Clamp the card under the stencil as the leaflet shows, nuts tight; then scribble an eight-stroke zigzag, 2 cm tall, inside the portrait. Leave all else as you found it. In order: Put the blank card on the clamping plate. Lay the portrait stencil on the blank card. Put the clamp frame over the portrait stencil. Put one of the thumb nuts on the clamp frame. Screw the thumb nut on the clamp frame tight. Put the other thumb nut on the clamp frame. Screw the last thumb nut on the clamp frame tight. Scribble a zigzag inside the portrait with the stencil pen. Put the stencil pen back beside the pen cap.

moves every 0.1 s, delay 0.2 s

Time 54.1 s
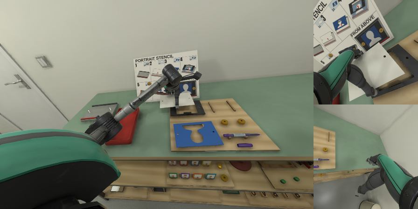C536 R607543276500600500564500577096t515488623i521606624m504606625r487607622l472604602e611540187 L513586372499600501496501400096t516521618i521384618m504386621r487385618l468392600e439572319 E541526

hold
hold
hold
L492490500e492493502
L481482501
L464484504
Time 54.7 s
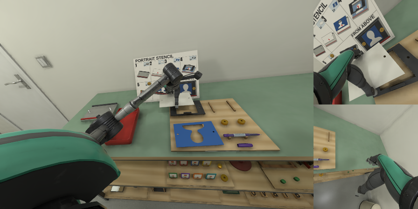C536 R608543276500600500564500577096t515488623i521606624m504606625r487607622l472604602e611540187 L512585372499600500495500400096t516521618i521384618m504386621r487385618l468392600e438571319 E541526

L451495505
L444500506
L444499505500499500500
L449498505
L455498505e462481479
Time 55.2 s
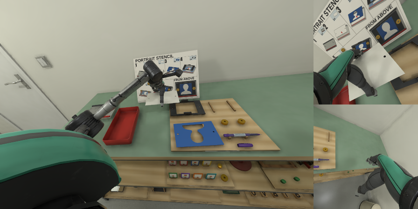C536 R607543276500600500564500577096t515488623i521606624m504606625r487607622l472604602e611540187 L487581374499600501496501400096t516521618i521384618m504386621r487385618l468392600e416563313 E541526

L455499505499500500500e474503477
L450501506e482524473
L444501506499499500500e487532471
L442499506500499500500e491530472
L442499505
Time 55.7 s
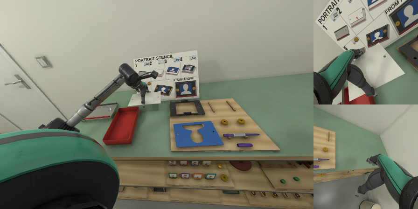C536 R607543276500600500564500577096t515488623i521606624m504606625r487607622l472604602e611540187 L462581377500600500496500400096t516521618i521384618m504386621r487385618l468392600e403566301 E541526

L442500505
L443500505
L443501505499499500500
L443501504
L444501504
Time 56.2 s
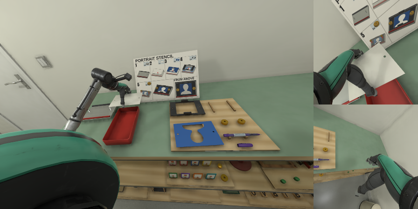C536 R607543276500600500564500577096t515488623i521606624m504606625r487607622l472604602e611540187 L436581379501600501497501400096t516521618i521384618m504386621r487385618l468392600e401576290 E541526

L444500505500499501500
L444499507
L445499507
L446500506e494492499
L452506504
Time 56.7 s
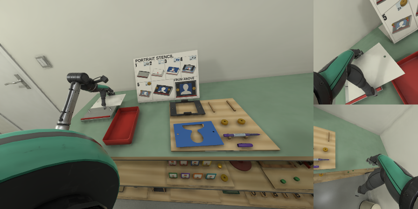C536 R607543276500600500564500577096t515488623i521606624m504606625r487607622l472604602e611540187 L408581382501600500498500400096t516521618i521384618m504386621r487385618l468392600e400577287 E541526

L462515503500499500500
L475522502
L488524501
L497520500
L500513500
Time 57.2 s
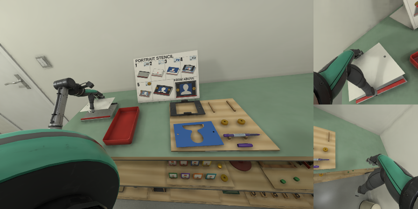C536 R608543276500600500564500577096t515488623i521606624m504606625r487607622l472604602e611540187 L391589384501600500499500400096t516521618i521384618m504386621r487385618l468392600e399577285 E541526

L500506500
hold
L500500500
hold
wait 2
L495501499501501499500
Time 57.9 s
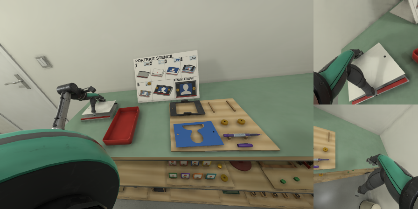C536 R607543276500600500564500577096t515488623i521606624m504606625r487607622l472604602e611540187 L391592384501600500499500400096t516521618i521384618m504386621r487385618l468392600e399578284 E541526

L491502498501502499500
L492502498
L496500499
hold
hold
hold
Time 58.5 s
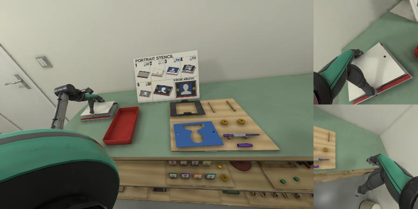C536 R607543276500600500564500577096t515488623i521606624m504606625r487607622l472604602e611540187 L388593383502600501497501400096t516521618i521384618m504386621r487385618l468392600e399579284 E541526

L500501500
L500504500
L500506500
L500507500
L500505500
hold
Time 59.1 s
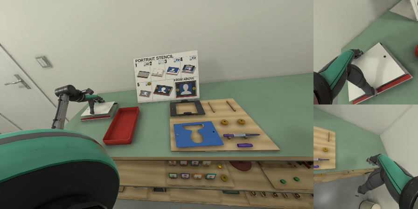C536 R607543276500600500564500577096t515488623i521606624m504606625r487607622l472604602e611540187 L388595383502600501497501400096t516521618i521384618m504386621r487385618l468392600e400579283 E541526

Lt497494502l500498499
Lt494494502
Lt492494502
Ll500498499
Lt496495501
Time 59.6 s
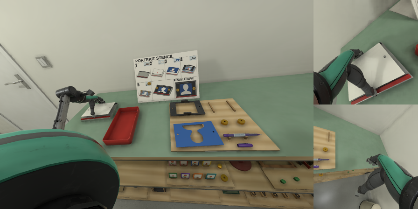C536 R607543276500600500564500577096t515488623i521606624m504606625r487607622l472604602e611540187 L388595384502600501497501400096t510518619i521385619m504386621r488387618l468390599e400580283 E541526

L500500499500500500500i500502501l499499499
Lr500501500l499499499
hold
Ll500498499
hold
hold
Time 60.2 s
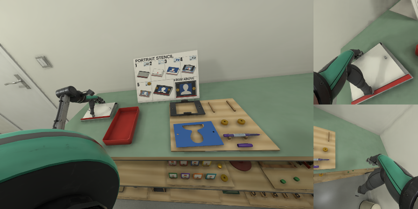C536 R607543276500600500564500577096t515488623i521606624m504606625r487607622l472604602e611540187 L388595383502600501497501400096t507515619i521386619m504387621r488387618l468391599e400580283 E541526

Li500501500m500501500
Li500501500m500501500r500501500l500501501
Lt500501499i500499499m500499499r500499499l500501500
Lt500502499i500498499m500498499r500498499l500499500
Lt499503498i500497498m500497498r500497498l500498498
Lt500504499i500497498m500497498r500497498l500496497
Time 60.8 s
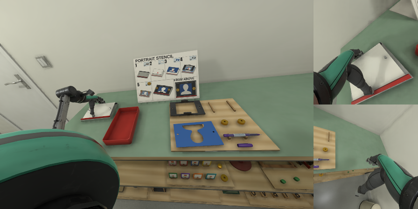C536 R607543276500600500564500577096t515488623i521606624m504606625r487607622l472604602e611540187 L388596383502600501497501400096t507516619i521384618m504386620r487386617l468391599e400580283 E541526

Lt506509496i500495496m500493495r500493495l501492493
Lt506508497m500494497l502492493
Lt504506497m500496498l502495495
Lt503504498l502498498
hold
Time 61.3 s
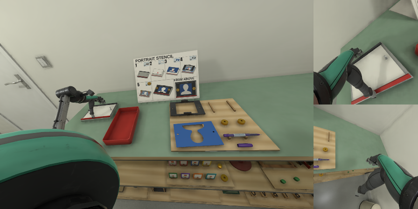C536 R607543276500600500564500577096t515488623i521606624m504606625r487607622l472604602e611540187 L388596383502600501497501400096t513526615i521379614m504378616r487378612l470381591e400580283 E541526

hold
hold
L501484499t501498501i500502502m500502502r500502502l501503502
L504469498t501493504i500507506m500508506r500508505l501508507
L516462494500503500500t501488507i500512508m500512508r500512508l501511509
L528469489500506500500i500514508m500513507r500512508l500510508
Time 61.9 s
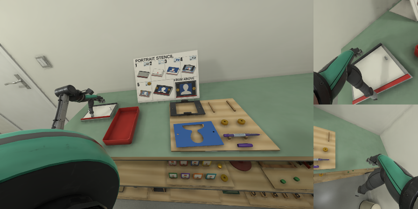C536 R607543276500600500564500577096t515488623i521606624m504606625r487607622l472604602e611540187 L389588383502600501497501400096t515524616i521382617m504382619r487382615l472386595e399578284 E541526

L538481484500510500500i500515506m500513504r500511505l500510507
L542492482500514500500t500496502i500513504m500513502r500513502l500509506
L547500480500517500500t500495502i500510502m500511501r500513501l500509505
L551501479500517500500t500491503i500507501r500505500l500508504
L554501477499516499500t500490502i500505500m500505500r500505500l500504502
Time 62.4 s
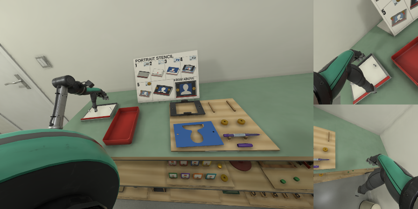C536 R607543276500600500564500577096t515488623i521606624m504606625r487607622l472604602e611540187 L410581375501600502476502403096t515513622i521402625m504402625r487402622l472402606e400580283 E541526

L556501477499516499500t500491501e503507493
L557501476499516499500t500493501e502505495
L556502476500516500500i500502500m500502500
L555502476500516499500i500499500m500501500
L555501476500516499500i500499500
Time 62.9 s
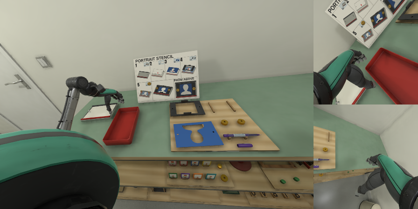C536 R607543276500600500564500577096t515488623i521606624m504606625r487607622l472604602e611540187 L435582364501600501453502412080t515502625i521407625m504406625r488405621l472405607e402584280 E541526

L555500476499516499500i500499500m500499500
L555499476499516500500
L555498476500516499500
L555498476500516499500
L555498477500516499500
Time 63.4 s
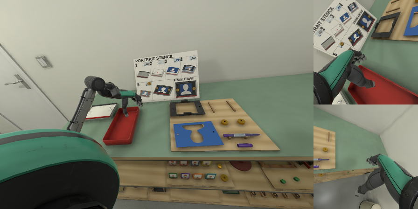C536 R607543276500600500564500577096t515488623i521606624m504606625r487607622l472604602e611540187 L462581352501600501431501428080t515501625i521406625m504406625r488405621l472405607e403584283 E541526

L555499477500516499500
L555500476500516499500
L556500475500516499500
L556500475500516499500
L555501476500516499500
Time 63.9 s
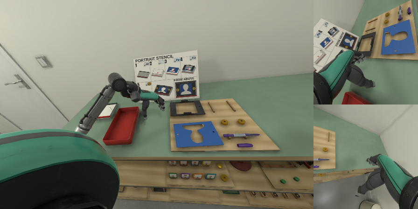C536 R607543276500600500564500577096t515488623i521606624m504606625r487607622l472604602e611540187 L493581339501600501412501452080t515501625i521406625m504406625r488405621l472405607e405577295 E541526

L554500477500516499500
L553500477500515499500
L554499477500515498500e544507527
L557499478499515498500
L556500477500516499500
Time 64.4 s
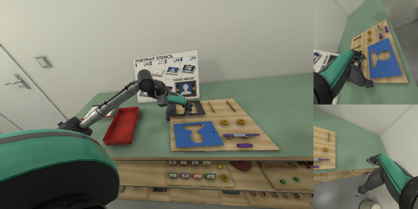C536 R607543276500600500564500577096t515488623i521606624m504606625r487607622l472604602e611540187 L517582329500600501403500475080t515501625i521406625m504406625r488405621l472405607e417568311 E541526

L551501478500515499500
L542504481500513499500
L532508486500510499500
L520516492501506499500
L510521496
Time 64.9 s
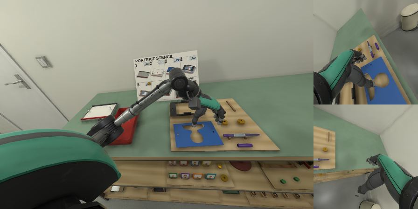C536 R607543276500600500564500577096t515488623i521606624m504606625r487607622l472604602e611540187 L541584318501600500400501500080t515501625i521406625m504406625r488405621l472405607e442576317 E541526

L504518498
L501510499
hold
hold
hold
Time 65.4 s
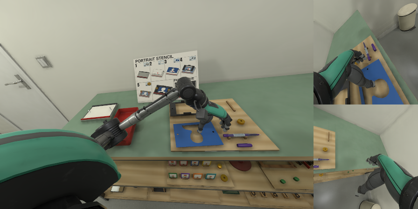C536 R608543276500600500564500577096t515488623i521606624m504606625r487607622l472604602e611540188 L543590318501600501400501500080t515501625i521406625m504406625r488405621l472405607e442578316 E541526

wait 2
L497508498499501500500
L495515496499502500500
L495517495
L496515497
L498511499
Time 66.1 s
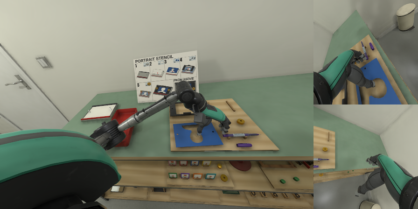C536 R608543276500600500564500577096t515488623i521606624m504606625r487607622l472604602e611540188 L542595317502600500400502502080t515501625i521407625m504406625r488405621l472405607e439580315 E541526

L498510500
hold
Li501497500
Li501496500
Li501495499
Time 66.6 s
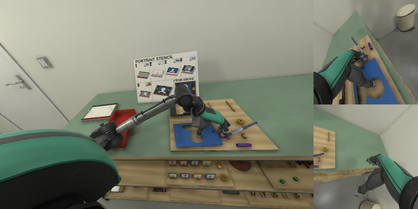C535 R610544279500600500565500576096t515488623i521606624m504606625r487607622l472604602e612541191 L545596321504600500400503503079t515501625i521409625m504406625r488405621l472405607e441581319 E541526

hold
Li501494499
Li501494500
hold
Li501493500
L499510500499501502500
L498513501i501492499
L498514501
Li501491499
L500514500i501492499
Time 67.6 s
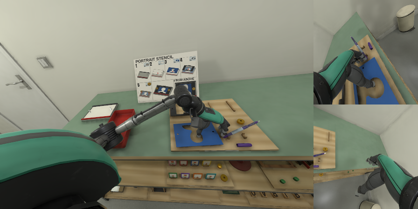C535 R610543279500600500565500576096t515488623i521606624m504606625r487607622l472604602e612541191 L544596321505600500400505504080t515501625i521407625m504406625r488405621l472405607e440581319 E541526

hold
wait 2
L500516500i501490498
L500519500
hold
Li501489499
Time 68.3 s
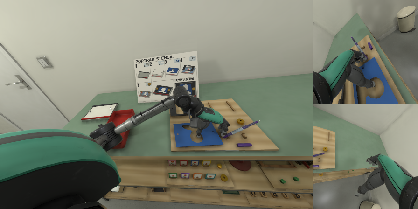C535 R610543279500600500565500576096t515488623i521606624m504606625r487607622l472604602e613541191 L545596321506600500400506504079t515501625i521408625m504406625r488405621l472405607e440581319 E541526

hold
Li502489499
Li502488498
hold
Li502487498
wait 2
L500521500i502486497
L501522500
L500523500
Li501485497
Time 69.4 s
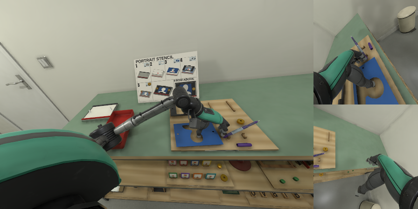C535 R610543279500600500565500576096t515488623i521606624m504606625r487607622l472604602e613541192 L545596321508600501400508504079t515501625i521408625m504406625r488405621l472405607e439581319 E541526

Li501485498
Li501485498
hold
L501522500
Li502484497
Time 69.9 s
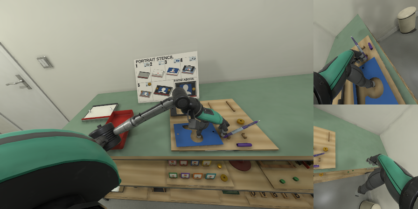C535 R610543279500600500565500576096t515488623i521606624m504606625r487607622l472604602e613541192 L545596321509600501400508504079t515501625i521408626m504406625r488405621l472405607e439581319 E541526

hold
Li502483496
Lt500497499i501499499m500505500r500505500l500504502
Lt500491499i500507499
Lt499490500i500504500m500505500r500505500
Lt499495500i500506500m500505500r500505500l500505501
Lt500494501i500504500m500505500r500505500l500505501
Lt501495501i500502500m500501500
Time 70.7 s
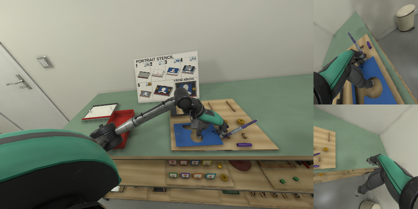C535 R610543278500600500565500576096t515488623i521606624m504606625r487607622l472604602e613541192 L545598321502600501400502504070t514497624i521412625m504411625r488411621l472410609e442581320 E541526

Lt501489500i500503500m500501500
Lt502484500i500505500m500502500
Lt502483500i500506500m500503500
hold
hold
Lt501483500i500506500m500502500
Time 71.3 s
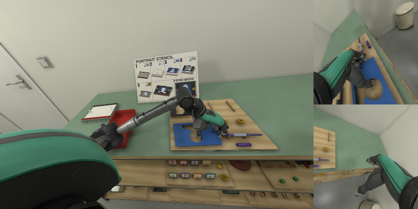C535 R610543279500600501565500576096t515488623i521606624m504606625r487607622l472604602e613541192 L545598321501600501400501504066t514496624i521416625m504414625r488415621l472413609e442581320 E541526

hold
Lm500502500l502499500
Lt501491500i500504500l501495498
hold
Ll499495499
Ll499495499
Ll499496498
Lt501494500i500502500
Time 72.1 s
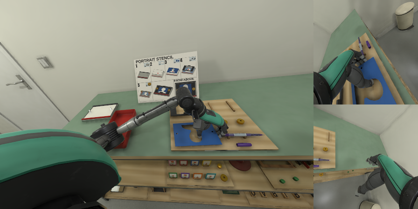C535 R610543279500600500565500576096t515488623i521606624m504606625r487607622l472604602e613541192 L545598321501600501400501504064t514495624i521417625m504416625r488415621l472407608e442581320 E541526

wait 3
L500510501
L500506501
L501502501l499498499
L500499502
L500499502
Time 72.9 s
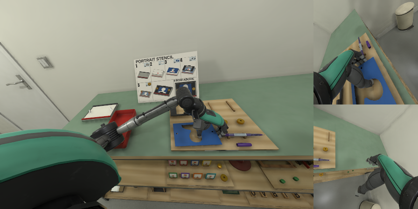C535 R610543279500600500565500576096t515488623i521606624m504606625r487607622l472604602e613541192 L545598321501600501400501504063t514494624i521417625m504416625r488415621l473407608e442581320 E541526

L500500502t500496500i500503500l500498499
hold
Ll500498499
Ll500498499
Le498494504
Le494482511
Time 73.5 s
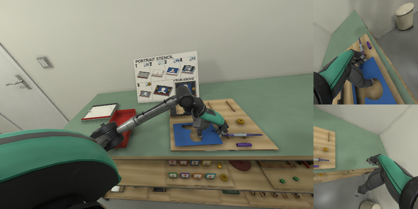C535 R610543279500600500565500576096t515488623i521606624m504606625r487607622l472604602e612541191 L545597321502600500400501504062t514493624i521417625m504416625r488415621l473410609e442581320 E541526

Le490471515
L499500501500500500500e489467515
Le491467513
Le493470511
Le494471510
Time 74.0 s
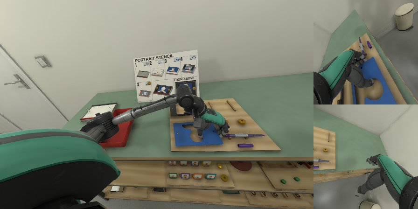C536 R607542275500600500564500577096t515488623i521606624m504606625r487607622l472604602e611540187 L542597315501600500400501503062t514493624i521417625m504416625r488415621l474411609e435567319 E541526

Le495472508
Le497474507
L500500500e498481504
hold
hold
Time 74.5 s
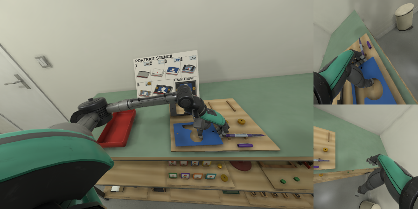C536 R607543275500600500564500577096t515488623i521606624m504606625r487607622l472604602e611540187 L542597316501600500400501503062t514493624i521417625m504416625r488415621l474411609e433555323 E541526

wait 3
Lt500498500i500502500l500499500
Lt500499500i500501500m500501500l500499500
Lt500501500i500499500m500499500r500499500
Lt500502500i500498500m500498500r500498500l500499499
Lt500502500i500497500m500497500r500497500l500498499
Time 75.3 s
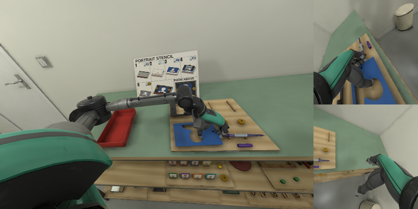C536 R607543276500600500564500577096t515488623i521606624m504606625r487607622l472604602e611540187 L542597316502600500400502503063t514494624i521416625m504416625r488415621l474410609e433554324 E541526

Lt500503500i500497500m500496500r500496500l500497499
Li500496500l499495498
Lt501501500l499496499
Lt501499500l499499500
hold
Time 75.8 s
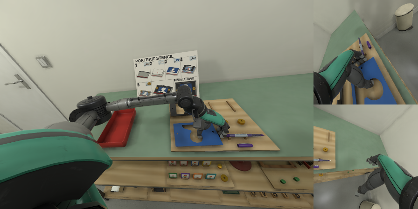C536 R607543276500600500564500577096t515488623i521606624m504606625r487607622l472604602e611540187 L542597316501600500400501503071t514497624i521411625m504411625r488410621l474409609e433554324 E541526

hold
hold
L499501501500501499500
L498502501500502498500
L498502501
hold
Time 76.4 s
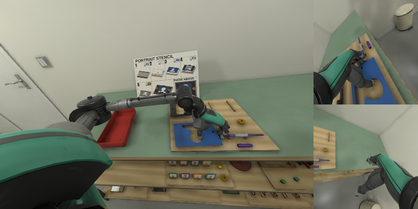C536 R608543276500600500564500577096t515488623i521606624m504606625r487607622l472604602e611540187 L542598316503600500400503504070t515496624i521411625m504411625r488410621l473409608e432554323 E541526

Lt499501501
hold
hold
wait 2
L499502500500500501500t500496500i500506500m500505500r500505500l499505501
hold
